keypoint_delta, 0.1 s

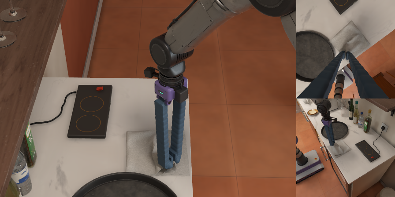R 56 1120 1000, 1 100 -1, 73 0 68, 5. Camera 2085, -1 66 75, 100 1 0

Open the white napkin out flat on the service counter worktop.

R519520497502501504495501497
